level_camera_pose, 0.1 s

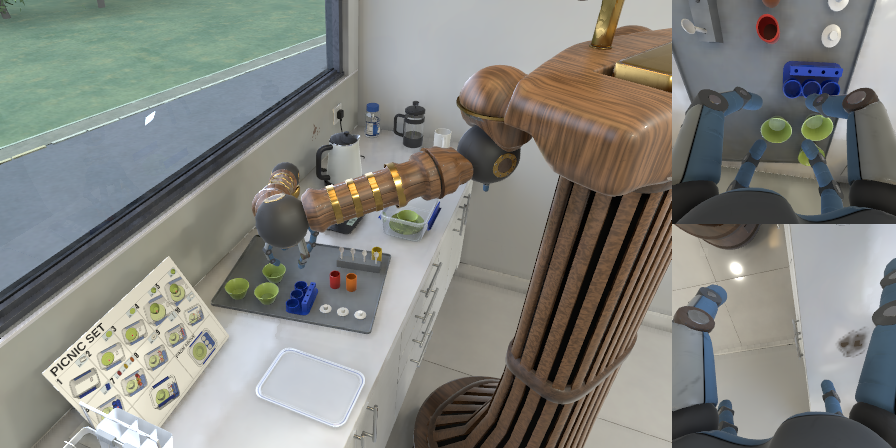R 541 982 1733, -1 100 -2, -18 2 98, 195, tips 0 -110 179, 146 0 158, 0 110 179, -146 0 157. L -154 966 1210, 0 100 0, 54 0 -84, 89, tips 0 54 178, 54 0 178, 0 -55 179, -55 0 178. Base. Camera 1102, -1 57 82, 100 2 0
R635745683499600498482502598195t500500500i500500500m500500500r500500500 L462741552500600500554500416089t500500500i500500500m500500500r500500500 B500500500

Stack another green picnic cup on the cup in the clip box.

Rt500499500i499500500r501500501 L452745545500600500556500417089i499500500r501500500
